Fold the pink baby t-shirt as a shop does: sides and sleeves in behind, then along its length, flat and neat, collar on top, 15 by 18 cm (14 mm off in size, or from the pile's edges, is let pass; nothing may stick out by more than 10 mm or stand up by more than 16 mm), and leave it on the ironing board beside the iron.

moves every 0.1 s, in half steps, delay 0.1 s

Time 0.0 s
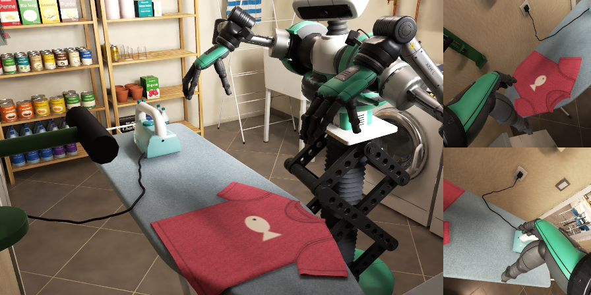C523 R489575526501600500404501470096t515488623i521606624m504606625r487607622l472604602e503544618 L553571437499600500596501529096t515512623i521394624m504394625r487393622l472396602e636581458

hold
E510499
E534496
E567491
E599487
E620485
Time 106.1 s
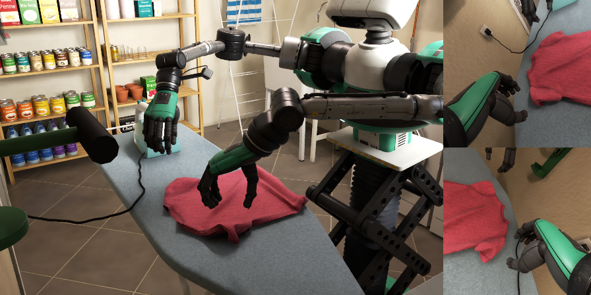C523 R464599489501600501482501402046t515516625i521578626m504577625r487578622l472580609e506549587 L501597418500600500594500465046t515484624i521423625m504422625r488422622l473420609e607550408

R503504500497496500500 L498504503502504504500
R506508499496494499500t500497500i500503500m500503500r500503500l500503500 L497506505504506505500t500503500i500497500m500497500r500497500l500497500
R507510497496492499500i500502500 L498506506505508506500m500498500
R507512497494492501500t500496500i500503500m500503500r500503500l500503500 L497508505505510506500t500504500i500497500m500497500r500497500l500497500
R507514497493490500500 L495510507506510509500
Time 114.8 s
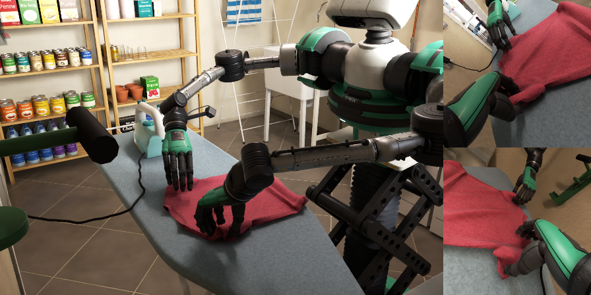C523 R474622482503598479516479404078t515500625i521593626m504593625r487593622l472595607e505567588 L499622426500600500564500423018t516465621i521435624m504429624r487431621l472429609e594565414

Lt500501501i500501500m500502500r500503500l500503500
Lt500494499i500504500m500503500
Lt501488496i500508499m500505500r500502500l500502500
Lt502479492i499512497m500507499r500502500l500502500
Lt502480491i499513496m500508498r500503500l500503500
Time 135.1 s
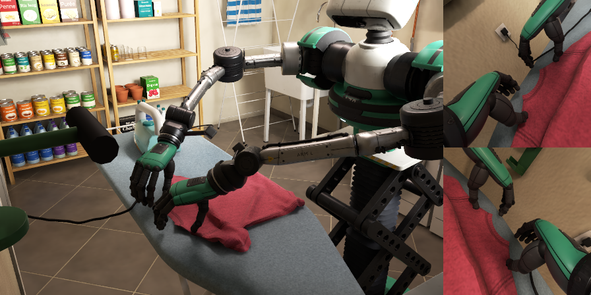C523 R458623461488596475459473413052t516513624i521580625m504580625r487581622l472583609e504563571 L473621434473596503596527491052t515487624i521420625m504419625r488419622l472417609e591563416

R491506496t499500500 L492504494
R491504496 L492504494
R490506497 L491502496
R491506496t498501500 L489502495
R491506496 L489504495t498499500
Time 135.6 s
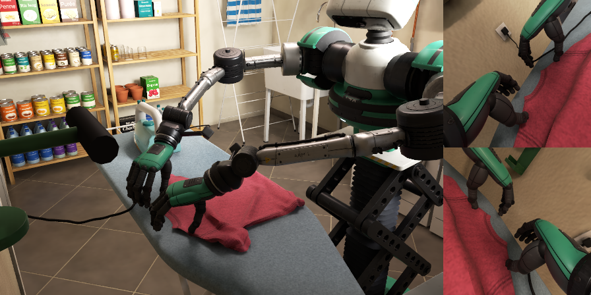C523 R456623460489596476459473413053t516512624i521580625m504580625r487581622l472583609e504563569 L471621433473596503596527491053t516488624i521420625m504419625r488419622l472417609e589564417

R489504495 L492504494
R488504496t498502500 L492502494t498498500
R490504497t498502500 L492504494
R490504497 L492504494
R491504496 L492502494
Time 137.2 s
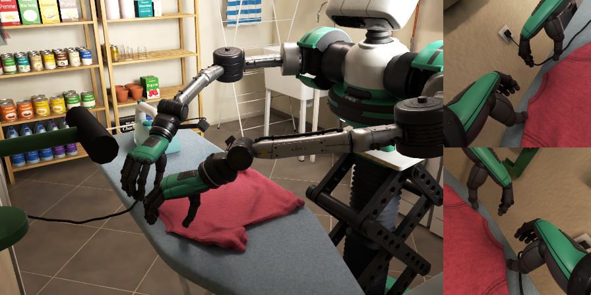C523 R454617459488596475459473413052t514514624i521580625m504580625r487581622l472583609e504562568 L470615432473596503596527490052t515487624i521420625m504419625r488419622l472417609e588563418

R530472526500490500500 L536474511500510500500
R538472532501488498500 L548472515498512499500
R545472537501486498500e504484550 L556472518500516497500e543484474
R548474539500484500500e506484553 L559476520501518498500e547486475
R553476540500482500500 L561478521501518498500
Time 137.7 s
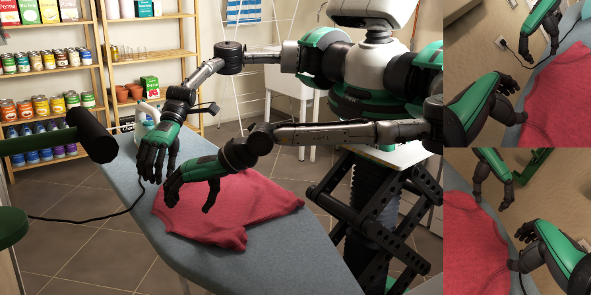C523 R463609467491596474469473409052t514513624i521580625m504580625r487581622l472583609e504559579 L481608435474596505594527479052t515487624i521420625m504419625r488419622l472417609e598560412

R554482541501482498500 L564482521501516498500
R553482540501484498500 L563484522501516498500
R552488537501484498500 L559488525501518498500
R552492534501484498500 L555492527501516498500
R548498529501486498500 L550498526501514498500
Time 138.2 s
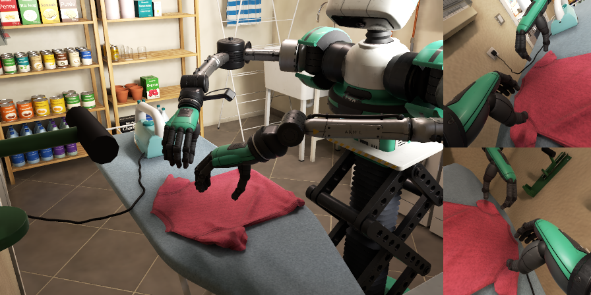C523 R477605478495596474483473405052t514513624i521580625m504580625r487581622l472583609e506558594 L498604442475596509590527465052t515487624i521420625m504419625r488419622l472417609e611559406

R545500527501486498500 L547500526500514500500e532496493
R546502525501486498500 L547502526501514498500
R547502526500488500500 L546500525501512498500
R547504526501488498500 L546504525501512498500
R546504525501488498500e511498525 L547504526500512500500
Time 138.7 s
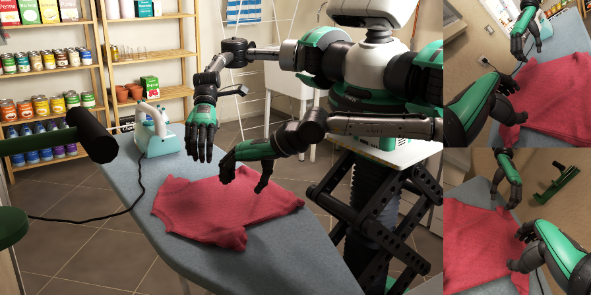C523 R490605485498596473494473404052t514513624i521580625m504580625r487581622l472583609e510559603 L510604449477596512585526455052t515487624i521420625m504419625r488419622l472417609e621559404

R546506525500488500500e513496526 L547506526500512500500
R546508525500488500500 L547508526501512498500
R545508527500488500500 L547508526501512498500
R546512528501488498500 L547512526501512498500
R547514526501488498500 L547514526500512500500
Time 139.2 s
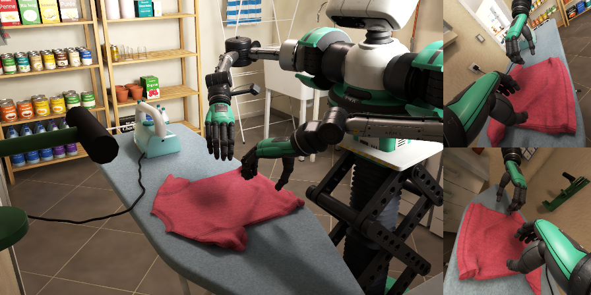C523 R502607492501596473505473404052t514513624i521580625m504580625r487581622l472583609e514559610 L523606456478596514580526446052t515487624i521420625m504419625r488419622l472417609e629561404

R547518526501488498500 L547516526500512500500e529500501
R546520525500488500500 L547518526500512500500e529498501
R544520524500488500500 L544518524501512498500
R528514515 L528514515
L508504506
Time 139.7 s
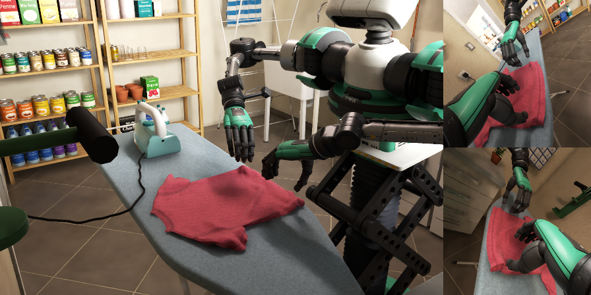C523 R514612499504596474515474405052t514513624i521580625m504580625r487581622l472583609e518561617 L536611463480597517573526437052t515487624i521420625m504419625r488419622l472417609e637561404

hold
hold
hold
hold
R502504501 L502504501
R503510500 L502510501
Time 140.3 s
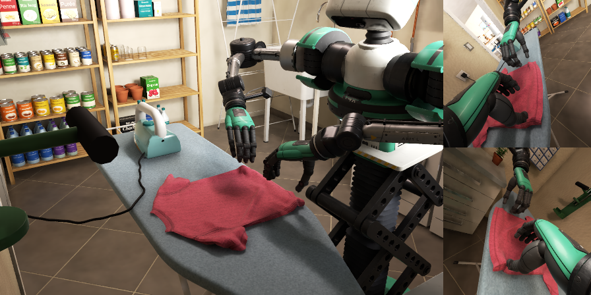C523 R515613499504596474515474405052t514513624i521580625m504580625r487581622l472583609e519562618 L536611463480597517573526437052t515487624i521420625m504419625r488419622l472417609e638562404

R503516500 L504516501
R503518500500498500500 L504520501
R503520500 L506522502
R504522501 L505520503
R506522499 L503520502
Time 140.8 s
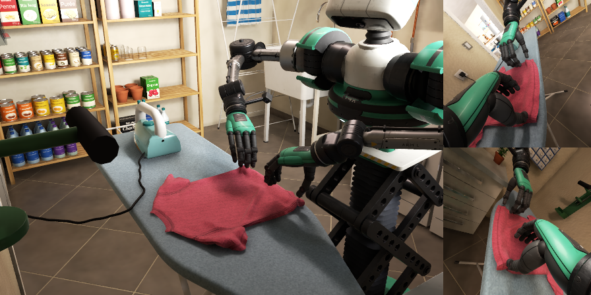C523 R515617499504596474516474405052t514513624i521580625m504580625r487581622l472583609e518563617 L537615463480597517573526437052t515487624i521420625m504419625r488419622l472417609e638563404

R506518499 L504520501
R503516500 L504516501
R503512500 L503512502
hold
R500502500
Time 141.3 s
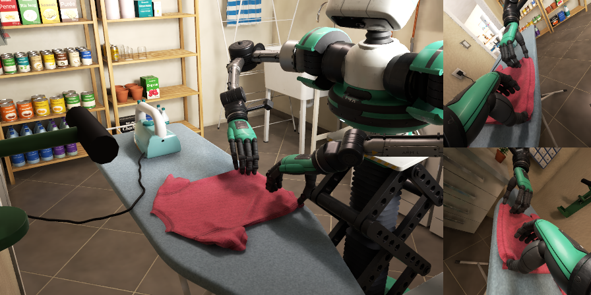C523 R516622499504596474516474405052t514513624i521580625m504580625r487581622l472583609e518564616 L538620464480597517573526437052t515487624i521420625m504419625r488419622l472417609e638564404

L500500500
hold
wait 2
R500502500 L500502500
hold
R500504500 L501502498
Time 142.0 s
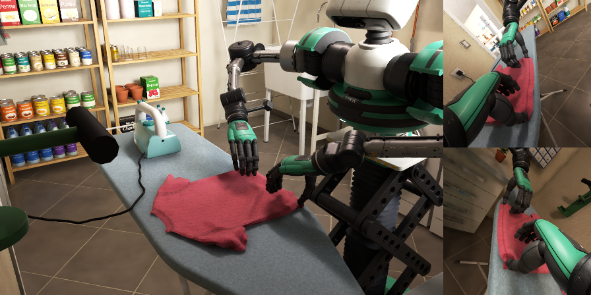C523 R516622499504596474516474405052t514513624i521580625m504580625r487581622l472583609e518564616 L538621464480597517573526437052t515487624i521420625m504419625r488419622l472417609e638564404

Rt501500500 L501502498
R502504501 L500502500
hold
L500502500
Rt501499500
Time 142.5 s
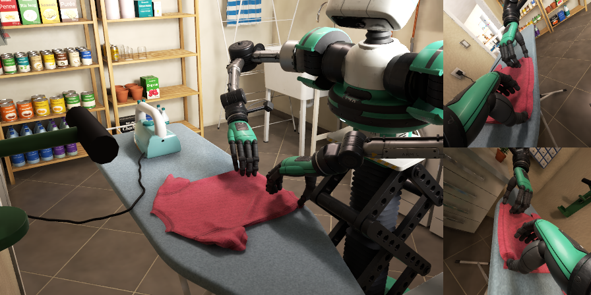C523 R516623499504597474516474405051t514514624i521580625m504580625r487581622l472583609e518564616 L538621464480597517573526437052t515487624i521420625m504419625r488419622l472417609e638565404

R502502504 L504500501
R504502508 L507502500
R504502508 L507502500
R504502508t502497501 L507500500
R506502509 L507502500
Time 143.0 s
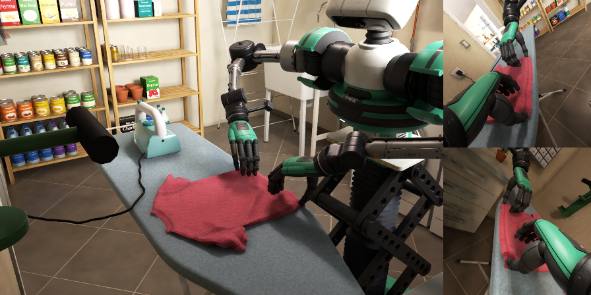C523 R517623500504596474516474405050t515515624i521580625m504580625r487581622l472583609e519564617 L539621464480597517573526437051t514485624i521420625m504419625r488419622l472417609e639565404

R506502509 L506502499t501503500
R504502508t502495500 L507502497
R504504508 L508502499t502504501
R506504509t501494500 L507502500
R505502511 L507502500t502505501
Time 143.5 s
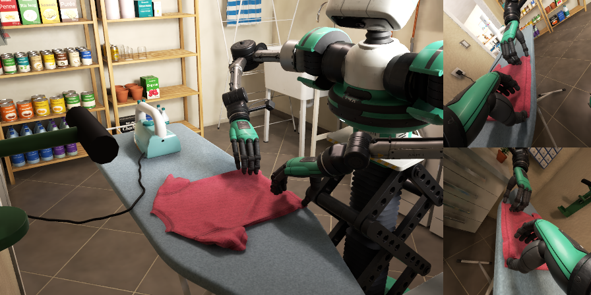C523 R518623502504596474516474405049t515516624i521580625m504580625r487581622l472583609e520564619 L541621463480597517573526437050t514484624i521420625m504419625r488419622l472417609e641565404

R505502511t502493500 L507502500
R504502508 L507502500t502506500
Lt502507500
Rt501494500
hold
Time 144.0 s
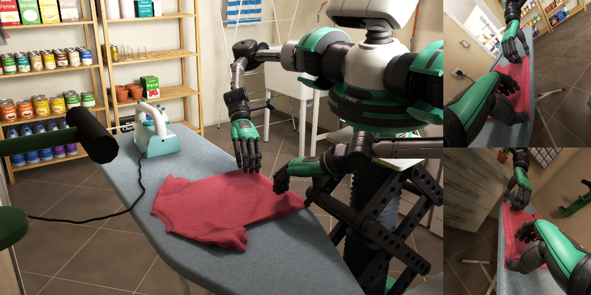C523 R519623504504596474516474405052t515513624i521580625m504580625r487581622l472583609e521564621 L542621463480597517573526437051t515486624i521420625m504419625r488419622l472417609e643564404

Lt502506500
hold
Lt502506500
R499496502 L500496500t502506500
R499486502t501495501 L500486500
R498478499500500500500 L498478499
R498476499t499503500 L497474498t499498500
R500478497t499505500 L495476494t498496500
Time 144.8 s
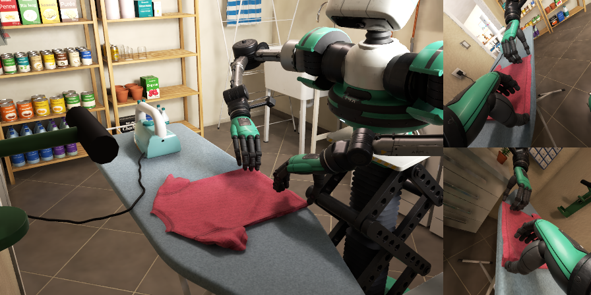C523 R518620504504597474516474405057t516508625i521580625m504580625r487581622l472583609e522564621 L542619463480597517573526437057t517492624i521420625m504419625r488419622l472417609e643564405

R499480494502498501500 L493480490498502499500t498498500m500501500r500501500
R500480493504498501500 L485480480497504498500t499498500i500501500l500501500
R501480491504498501500 L480478473497506498500t500494500i500503500m500502500r500501500l500502500
R504482488506498502500 L474478467495506497500t500497500i500501500m500501500
R505484486509496501500 L470480459493506495500t500495500i500503500m500502500r500501500
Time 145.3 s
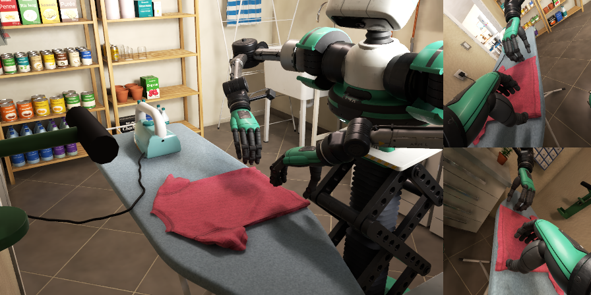C523 R518615503504597477517476404052t515513625i521580625m504580625r487581622l472583609e520562620 L539613459482597516572524435052t515487624i521421625m504420625r488420622l472418609e641563404

R504484483509496501500 L466480454493508495500t500499500i499500500m500501500
R506482482509496501500 L465482453493508495500r500501500
R506484482508494503500 L462484453493508495500i500499500l500501500e457490499
R506486482508494503500 L462488453493508493500
R507486483507496500500 L462490456493506493500
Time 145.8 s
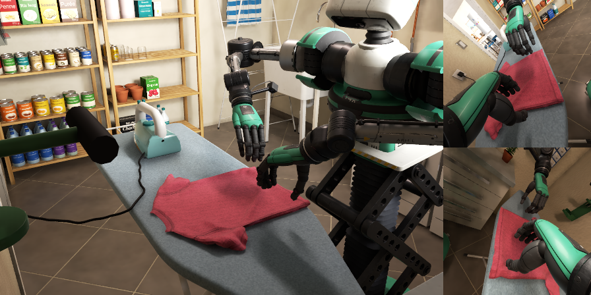C523 R520610499503599485522484404052t515513625i521580625m504580625r487581622l472583609e515561613 L530608447487599511568517429047t515484624i521422625m504422625r488421622l472419609e632561403

R507486483507496500500e484484471 L463492462493506495500
R507486480506496502500 L466496466495506497500
R507486480506496502500 L468500470495504497500
R506488482506496502500 L466502471495502497500
R506490482506496502500 L466502471495504497500
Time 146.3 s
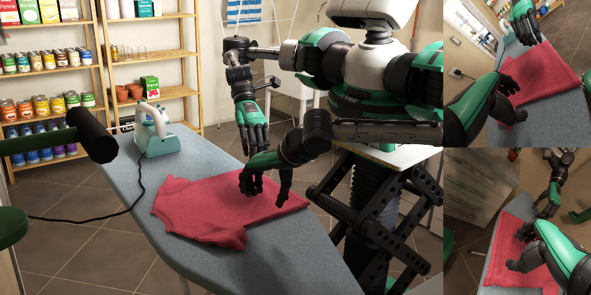C523 R522607494502600491526491404052t515513625i521580625m504580625r487581622l472583609e511558605 L521607436493600507565510424047t515484624i521422625m504422625r488421622l472419609e620561404

R508488479504496501500 L466504471495504497500
R508488479504496501500 L465506473495504497500
R509490477504496501500 L467508474e462496512
R509490477504496501500 L467510474497502498500
R509490477503496502500 L465510473495502497500
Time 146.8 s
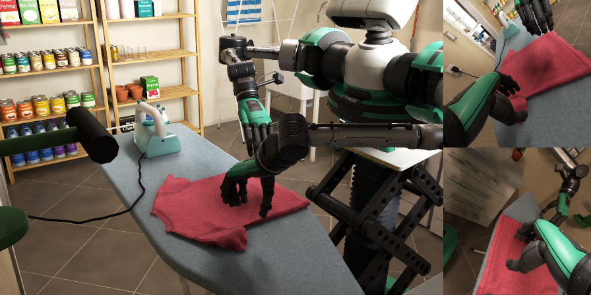C523 R523604488502600496530496405052t515513625i521580625m504580625r487581622l472583609e508555597 L512608429497600504562505422047t515484624i521422625m504422625r488421622l472419609e609561407

R510492475503496502500 L464516475495502497500
R509490474504496501500 L463516476497502498500
R509492474 L465518477497502498500
R507494483502498501500 L474512484
L489504495497500500500
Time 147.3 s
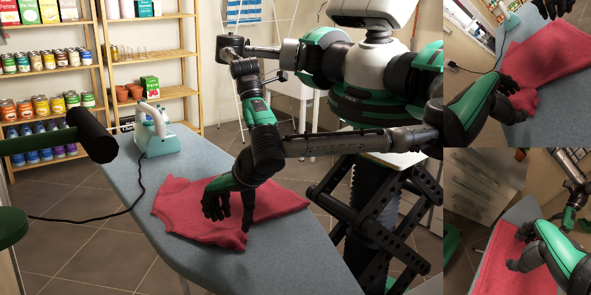C523 R526602482501600500533500406052t515513625i521580625m504580625r487581622l472583609e505553588 L502612422500600501561501421047t515484624i521422625m504422625r488421622l472419609e596562413

R503498500
hold
Li500501500r500501500
L500504500
L502508501t500499500m500501500r500501500
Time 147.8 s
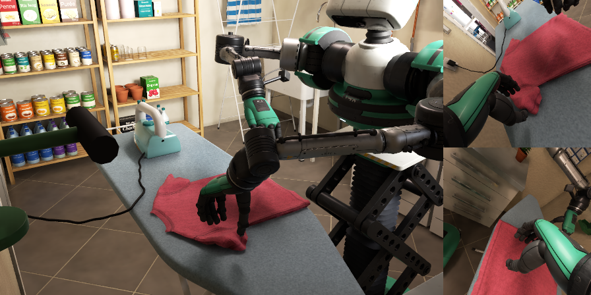C523 R527602481500600500533500406052t515513625i521580625m504580625r487581622l472583609e505553587 L501613421500600500561500421047t515484624i521422625m504422625r488421622l472419609e595563414

L502510501500502500500l500501500
L503512500i500501500r500501500l501500500
L502516501500502500500t500497500i500502500l500501500
L503516500500502500500t500499500i500501500m500501500r500502500
L502516501r500501500l500501500
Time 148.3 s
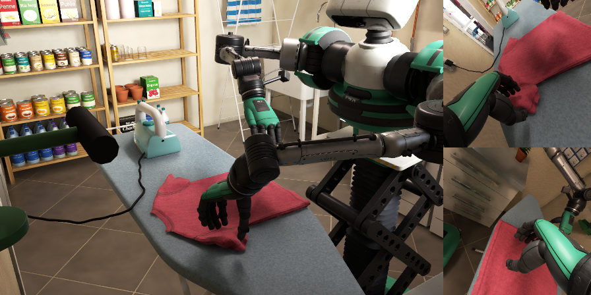C523 R526602481500600500533500406052t515513625i521580625m504580625r487581622l472583609e505553587 L501616421500600500560500420045t515483624i521424625m504423625r488422622l473420609e595564414

L504518501500502500500r500501500
L504518501i500501500m500501500l500501500
L503514500500502500500t500499500r500501500l500500499
L502512501r500501500l500501500e497498500
L502512501l500501500
